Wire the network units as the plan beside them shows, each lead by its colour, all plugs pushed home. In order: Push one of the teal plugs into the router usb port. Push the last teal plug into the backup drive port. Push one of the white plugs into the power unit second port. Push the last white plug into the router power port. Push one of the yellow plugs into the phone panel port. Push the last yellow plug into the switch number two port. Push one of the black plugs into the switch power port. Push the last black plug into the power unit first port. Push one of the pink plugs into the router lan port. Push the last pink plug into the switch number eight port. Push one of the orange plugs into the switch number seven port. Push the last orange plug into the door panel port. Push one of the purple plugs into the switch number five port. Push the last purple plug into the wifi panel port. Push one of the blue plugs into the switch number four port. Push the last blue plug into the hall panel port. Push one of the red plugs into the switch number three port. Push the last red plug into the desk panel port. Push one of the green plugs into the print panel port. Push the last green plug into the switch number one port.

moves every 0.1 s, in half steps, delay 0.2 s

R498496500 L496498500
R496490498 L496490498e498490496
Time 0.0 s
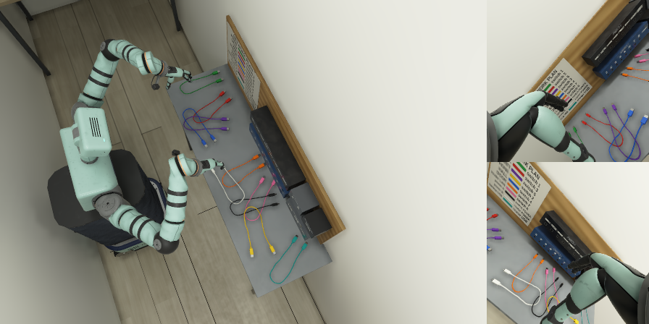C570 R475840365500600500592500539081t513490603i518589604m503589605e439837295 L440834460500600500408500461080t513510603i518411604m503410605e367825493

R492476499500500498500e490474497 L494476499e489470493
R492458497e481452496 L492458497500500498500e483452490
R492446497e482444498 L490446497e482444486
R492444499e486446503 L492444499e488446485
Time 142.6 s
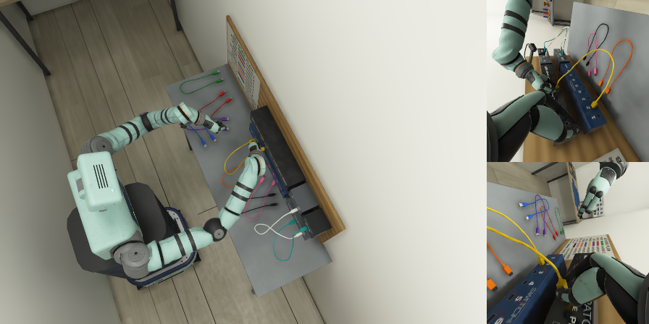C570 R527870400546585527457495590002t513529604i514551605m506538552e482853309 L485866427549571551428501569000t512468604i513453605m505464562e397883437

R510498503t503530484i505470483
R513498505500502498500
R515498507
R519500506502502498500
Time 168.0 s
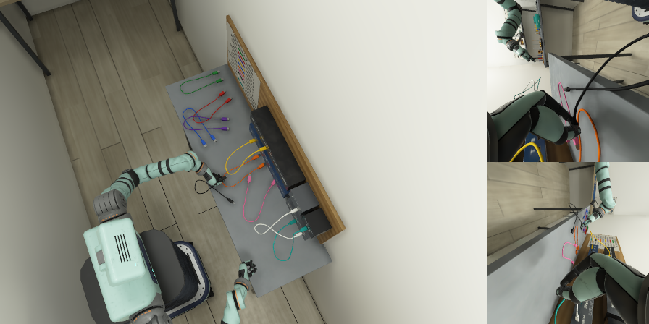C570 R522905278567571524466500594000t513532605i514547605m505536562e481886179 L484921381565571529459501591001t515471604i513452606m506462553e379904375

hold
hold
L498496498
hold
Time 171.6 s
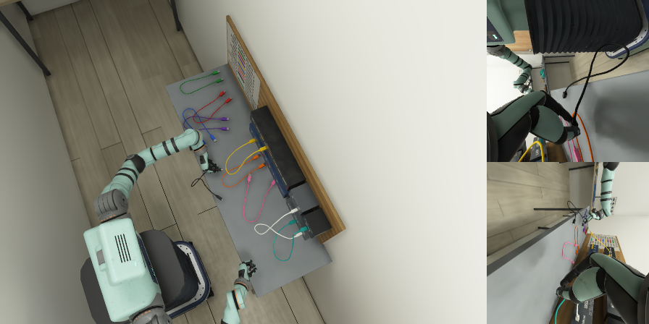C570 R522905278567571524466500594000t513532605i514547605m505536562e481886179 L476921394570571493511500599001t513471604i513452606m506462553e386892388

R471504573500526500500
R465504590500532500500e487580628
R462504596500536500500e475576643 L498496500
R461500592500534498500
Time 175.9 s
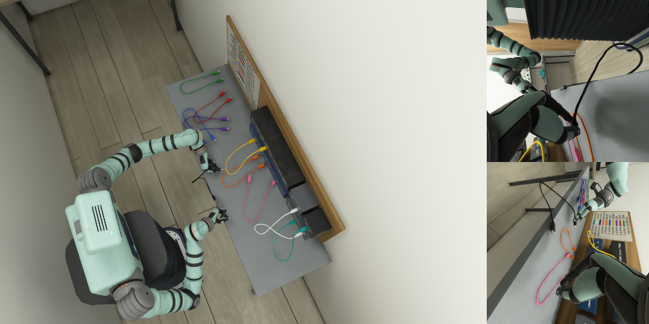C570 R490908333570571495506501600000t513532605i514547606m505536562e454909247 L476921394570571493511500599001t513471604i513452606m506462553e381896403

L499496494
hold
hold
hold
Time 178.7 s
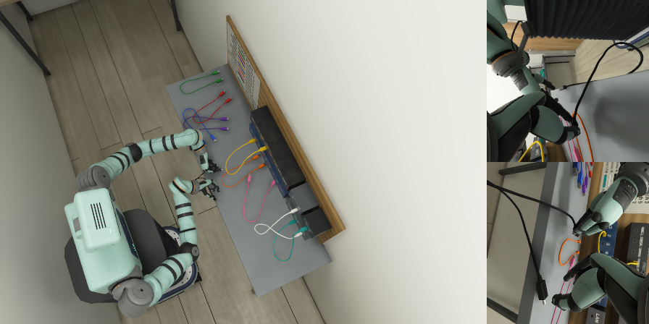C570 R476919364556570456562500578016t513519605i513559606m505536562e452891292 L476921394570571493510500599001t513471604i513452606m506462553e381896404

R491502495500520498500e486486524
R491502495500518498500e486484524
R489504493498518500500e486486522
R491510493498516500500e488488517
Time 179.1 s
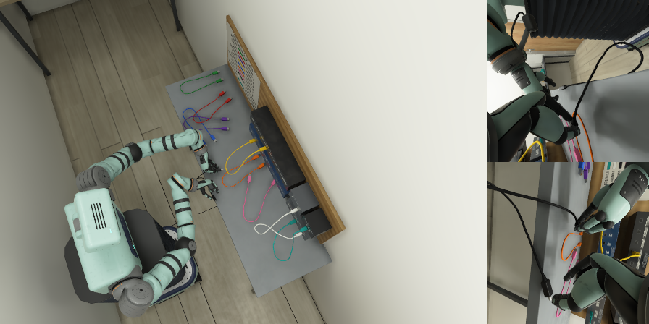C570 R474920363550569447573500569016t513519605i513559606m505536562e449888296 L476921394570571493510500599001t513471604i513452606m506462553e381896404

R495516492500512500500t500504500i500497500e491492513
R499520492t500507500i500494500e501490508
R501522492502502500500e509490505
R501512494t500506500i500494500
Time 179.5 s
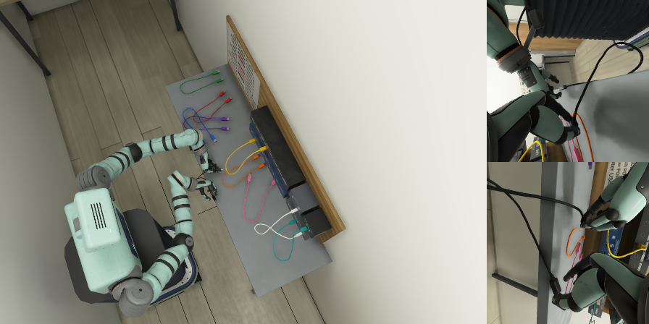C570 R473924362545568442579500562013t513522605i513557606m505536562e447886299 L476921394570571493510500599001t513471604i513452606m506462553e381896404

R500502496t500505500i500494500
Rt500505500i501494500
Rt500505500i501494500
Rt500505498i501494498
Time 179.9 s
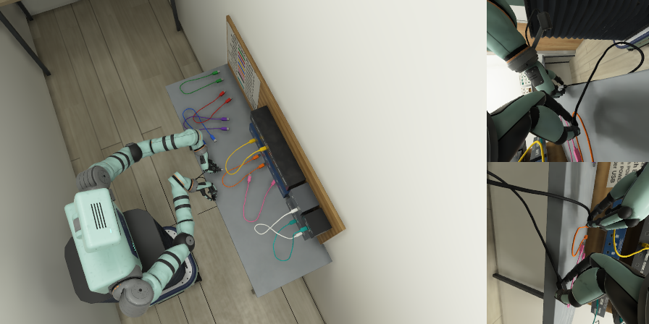C570 R473926361545569443579500561003t513528605i513550606m505536562e448886299 L476921394570571493510500599001t513471604i513452606m506462553e381896404

Rt501515494i502485493m500500498
Rt502524489i504476488m500500497
Rt503527488i505475487
Rm500500497
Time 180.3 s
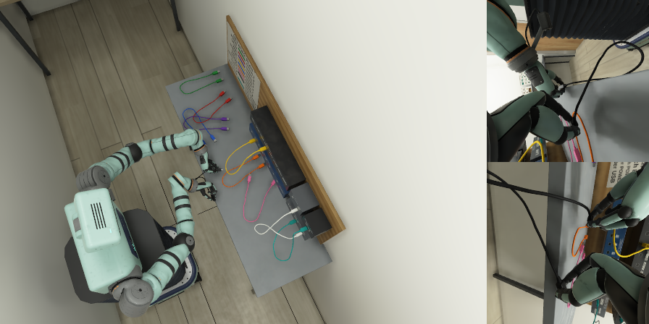C570 R473926361545569443579500561000t512529604i513548605m505537561e448886299 L476921394570571493510500599001t513471604i513452606m506462553e381896404

Rm500500497
Rt505526488
Rm500500497
R500494496 L498494496
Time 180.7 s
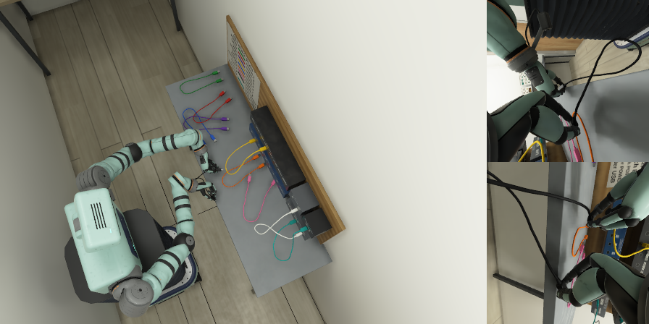C570 R473926361545569443579500561000t511530604i514548605m505537557e448886299 L476921394570571493510500599001t513471604i513452606m506462553e381896404

R501480494e512492499 L485478493
R503464490500496500500t507525488m500500498e527488493 L471462489500498500500
R506454481500486500500e548490475 L464448480500492500500t501485495i503514495
R509452475502476502500e564488459 L467440473500482500500t501483493i503517493
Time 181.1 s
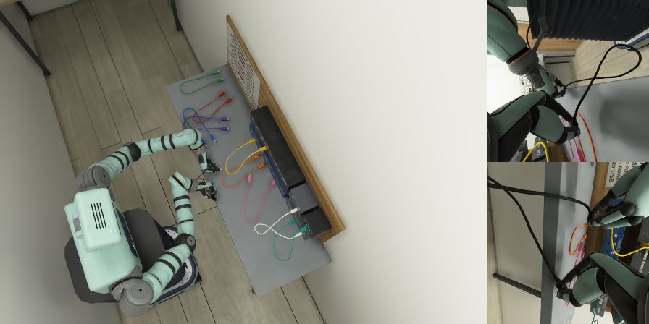C570 R474922360546569444577500564000t511530604i514548605m506537555e451885298 L472916393570571494509500600001t513471604i513452606m506462553e377896405

R513452469502470504500m500501498e569486451 L477444474500474500500t501480492i503520492
R518448462500468502500e570482442 L489454475500470500500t502478491i503522490
R525446453500466502500 L503458470498468500500t503480492i504521491
R532442442500466502500e570476420 L518458462498468498500t503488496i501514495
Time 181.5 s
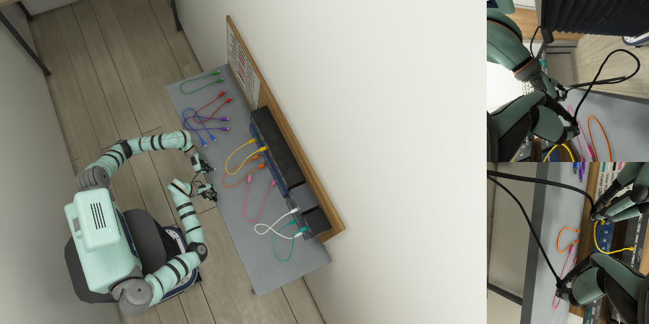C570 R477913355556570456563500578000t512530604i514548605m506538553e466882287 L468906388570571507491499600000t512470604i515452606m506462553e369895407

R539442432500470500500 L541462452498476500500
R545442425500472500500 L563466443498482500500
R547442425498472500500 L572472438498486500500t502486495i502515494e585502471
R547444425498472500500 L574474438498488500500t502483494i502518493e589500463
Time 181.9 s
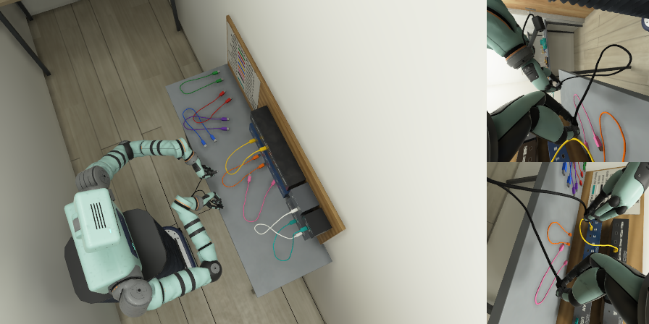C570 R485900342564571471542499591000t513530604i514548605m506538552e481875267 L477898379567572519472501596001t513470604i514451606m506462553e378895405

R546442423500472500500 L572474440498488500500t503481492i503521491e586494461
R544442423500474500500 L567478445500488500500t503478491i504523490e580490462
R543442425498474500500 L555480452500490500500t503476489i505525488e565490465
R543444429498474500500 L540484464498492500500t503474487i505527486e549490471
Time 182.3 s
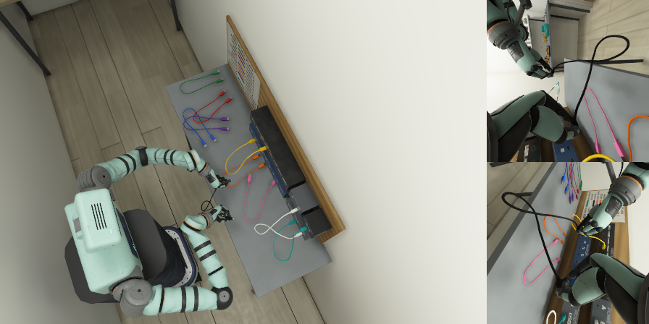C570 R495889326569571485521499598000t514530604i514548605m506538552e489861241 L493894367564573524463502593000t513470604i514452606m506462553e396894397

R534452442500478500500 L520490482
R524464459500484500500 L504496496t503477490i504524488
R512480481500492500500 Lt503485494i503517493
R502490496 Lt502488496i502514495
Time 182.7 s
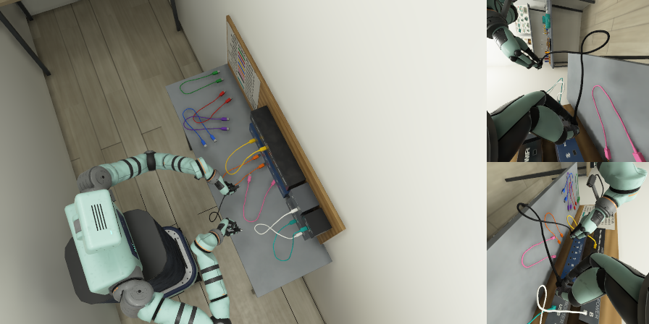C570 R503879313570571496505500600000t514530604i514548605m506538552e487849220 L499892361563573526460502591000t513470604i514452606m506462553e403893394

R498496500
R498498500500500500500
Lt503487496
hold
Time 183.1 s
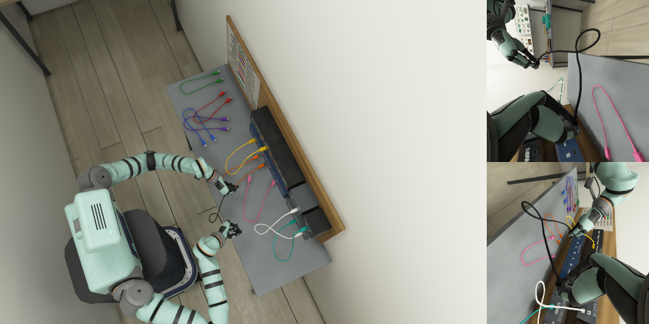C570 R504879312570571497504500600000t515530604i514548605m506538552e487848218 L499892362563573526460502592001t513470604i514451606m506462553e403893393

hold
R496496502
L496496502
R496496502
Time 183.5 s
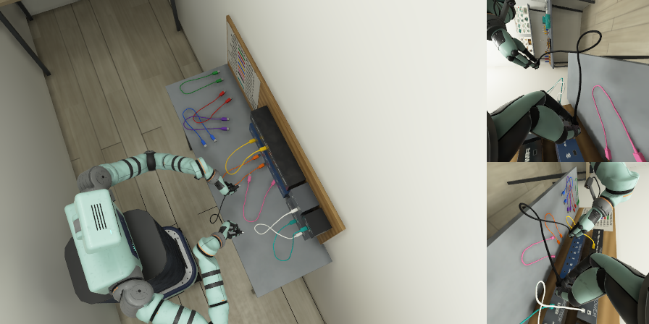C570 R503879312570571497504500600000t515530604i514548605m506538552e487848219 L499892362563573526460502592001t514470604i513451606m506462553e403893393

R496496500
hold
hold
hold
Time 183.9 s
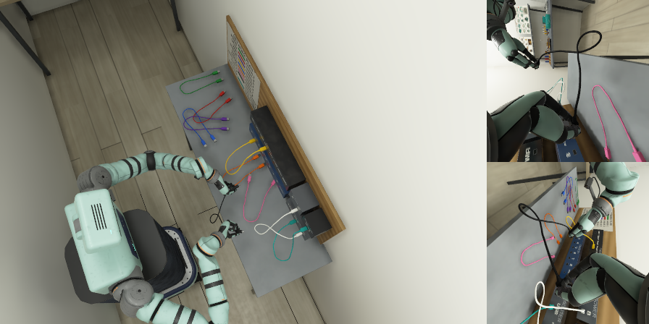C570 R503878313570571497504500600000t515530604i514548605m506538552e487848219 L499892362563573526460502592001t514470604i513451606m506462553e403893394

Lt500487495
hold
B504496500
B514486500
B524475500
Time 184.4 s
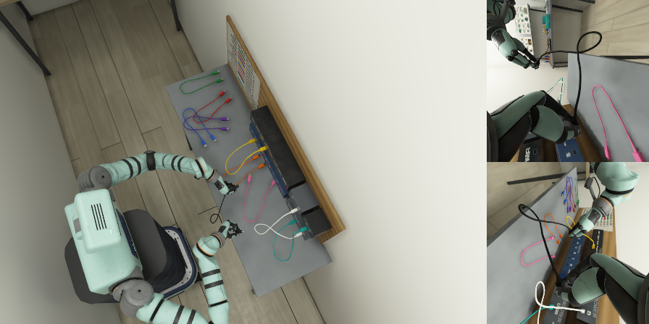C570 R503878313571571497504500600000t515530604i514548605m506538552e488848219 L499892362564573526460503592001t514470604i513451606m506462553e403893393

B531468500
Rt502525488 B533465500
B530468500
B522477500
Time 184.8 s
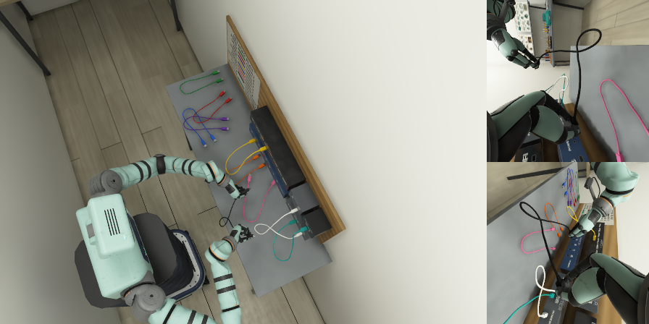C570 R522879306570571497504500600000t515530604i514548605m506538552e504849212 L517892355563573526460502592001t514470604i513451606m506462553e420893387

B511488500
hold
hold
hold
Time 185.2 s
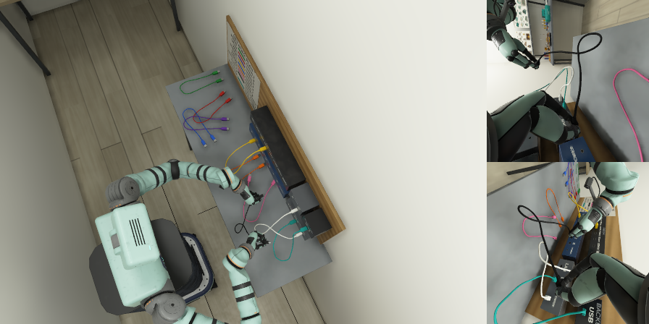C570 R529879303570571497504500600000t515530604i514548605m506538552e513848210 L525892352563573526460502592001t514470604i513451606m506462553e428893384

Rt501525488
hold
hold
hold
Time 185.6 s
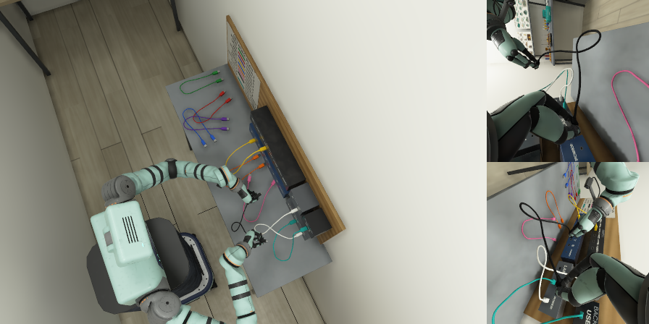C570 R529879303570571497504500600000t514530604i514548605m506538552e512849209 L524892352563573526460502592001t514470604i513451606m506462553e428893384

hold
hold
hold
hold
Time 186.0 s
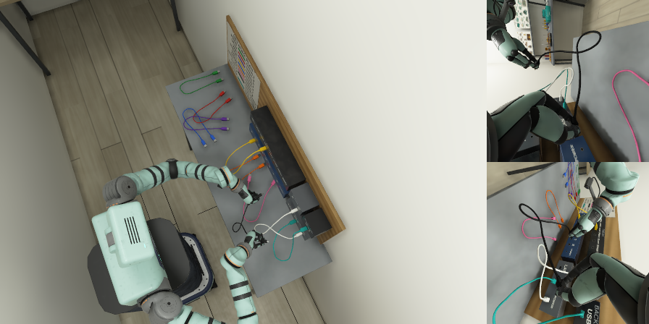C570 R529878303571571497504500600000t514530604i514548605m506538552e512848209 L524892352563573526460502592001t514470604i513451606m506462553e428893384

hold
hold
hold
Lt499488496
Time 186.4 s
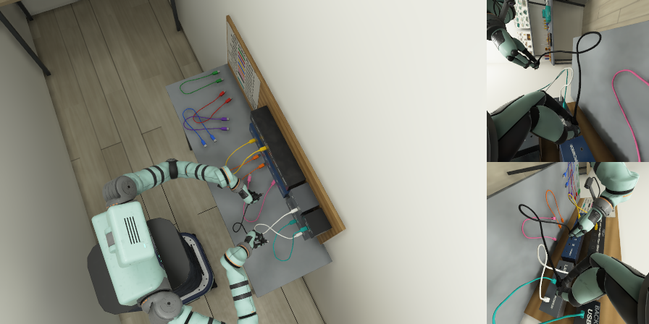C570 R529879303570571497504500600000t514530604i514548605m506538552e512848209 L524892352563573526460502592001t514470604i513451606m506462553e428893384

L500500500
L510514497502502500500
L521526494502504500500
L537528504502504500500
L548524517t502486495i503516494
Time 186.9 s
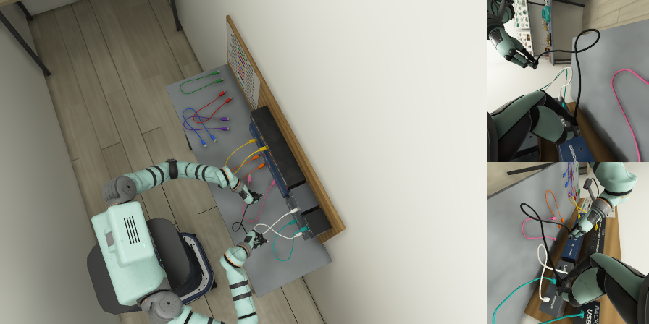C570 R529878303570571497504500600000t514530604i514548605m506538552e512848209 L526894352564573526461502592001t512470604i513451606m506462553e429893383

L546516521t502484494i503519492
L542508522t502481493i503521491
L534504519t503479491i502523489
L526500513t505476489i501525487
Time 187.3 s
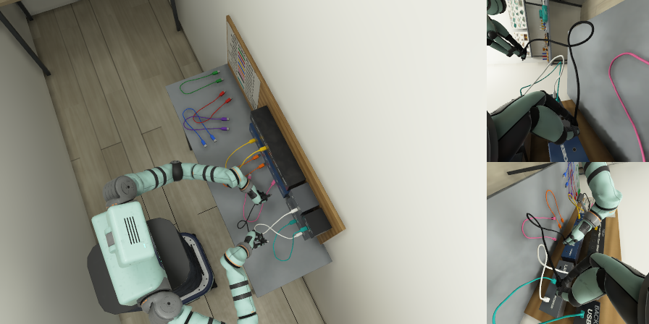C570 R529879303570571497504500600000t514530604i514548605m506538552e512848209 L536900355564573525462501593000t512470604i517452606m506462553e435890381

L513496507t506478491i503523489
Lt505486495i502515494
Lt505488496i501513495
Li502513495
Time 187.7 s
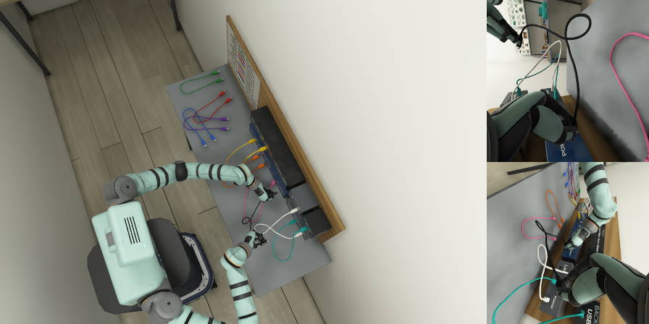C570 R529878303570571497504500600000t514530604i514548605m506538552e512848209 L542900358564573525462501593000t511470604i514452606m506462553e438888380

L498496500
hold
hold
Rt501524489
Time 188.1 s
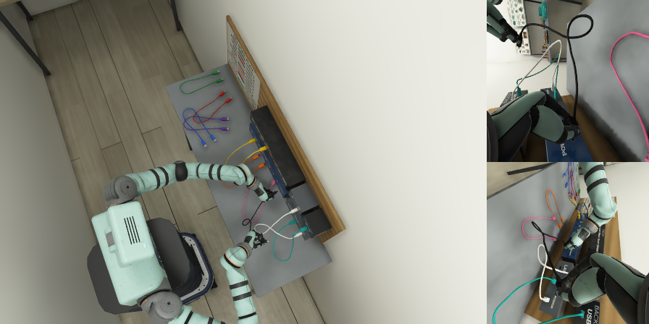C570 R529878303570571497504500600000t514530604i514548605m506538552e512848209 L542900358564573525462501592001t514471604i513451606m506462553e438888380

hold
hold
hold
hold
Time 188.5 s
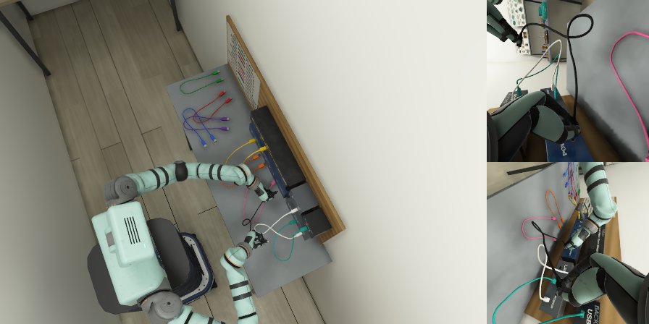C570 R529878303570571497504500600000t514530604i514548605m506538552e512848209 L542900358564572525462501592001t514471604i513451606m506462553e438888380

hold
L500498500502506500500t500487496
L504498500502512498500
L506496501502514498500
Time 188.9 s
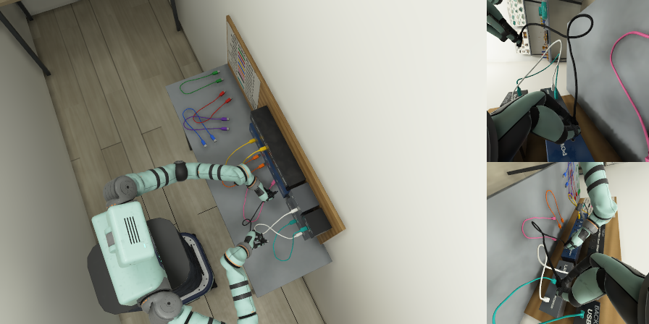C570 R529878303570571497504500600000t513530604i514548605m506538552e512848209 L542900358564572525464501593001t514471604i513451606m506462553e438888380

L506498501502512500500
L506498503500508500500
L509496505500504500500
L509496505
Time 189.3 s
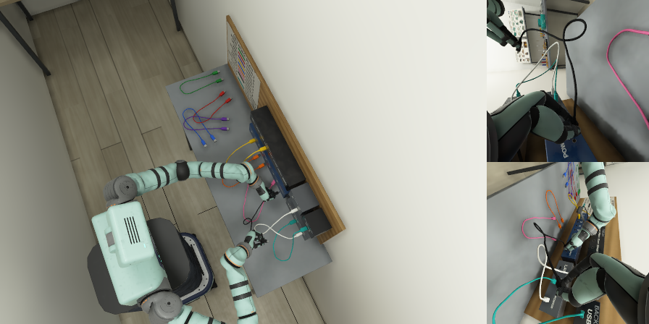C570 R529878303570571497504500600000t513530604i514548605m506538552e512848209 L544900358567572519472500596001t514471605i513452606m506462553e440885380

L506496503
Lt499486494i503515494
Lt499483493i503518493
Lt499481492i504520491
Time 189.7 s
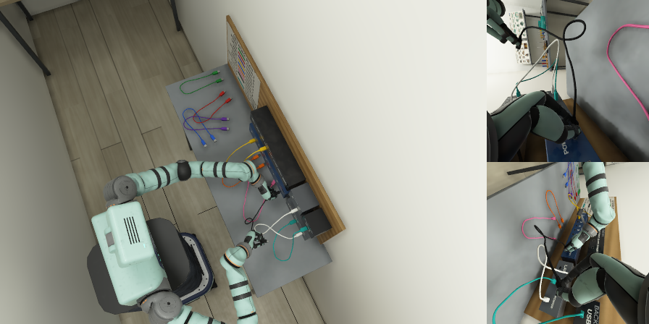C570 R529878303570571497504500600000t513530604i514548605m506538552e512848209 L545900358567572519472500596001t515471605i513452606m506462553e441884379

Lt500479491i504523490
Lt500477489i505526487
Lt500474488i505528486
Lt500475488i506528485
